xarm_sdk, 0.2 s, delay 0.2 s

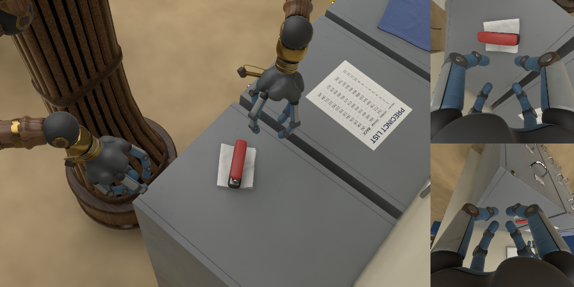R 601 -311 149, 44 29 -85, 11 92 37, 30, tips 0 -25 179, 25 0 179, 0 25 179, -25 0 179. L 756 60 155, 16 -39 -91, -96 16 -23, 80, tips 0 49 179, 50 0 179, 0 -50 179, -50 0 179. Camera 1063 -601 1362, -28 37 -89, 76 65 4
right.set_servo_cartesian([601.1, -311.4, 149.3, 156.5, 21.8, 164.2])
right.set_gripper_position(132)
right.move_thumb(0.0, -24.9, 178.7)
right.move_index(25.4, -0.4, 179.4)
right.move_middle(-0.1, 25.0, 178.8)
right.move_ring(-25.2, 0.1, 179.1)
left.set_servo_cartesian([755.7, 59.9, 154.7, -165.7, -20.4, -104.4])
left.set_gripper_position(346)
left.move_thumb(0.0, 49.5, 178.6)
left.move_index(50.4, -0.2, 178.6)
left.move_middle(0.0, -49.7, 178.7)
left.move_ring(-49.6, -0.4, 178.8)

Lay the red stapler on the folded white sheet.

right.set_servo_cartesian([600.7, -312.4, 149.2, 156.5, 21.8, 164.2])
right.set_gripper_position(131)
right.move_thumb(0.0, -24.7, 178.6)
right.move_index(25.5, -1.1, 179.2)
right.move_middle(-0.1, 24.8, 178.0)
right.move_ring(-25.0, 0.1, 178.3)
left.set_servo_cartesian([776.9, 141.9, 167.5, -165.8, -20.3, -104.4])
left.set_gripper_position(348)
left.move_thumb(0.0, 49.2, 178.7)
left.move_index(50.0, -0.3, 178.5)
left.move_middle(0.0, -50.5, 178.8)
left.move_ring(-50.2, -0.3, 178.6)
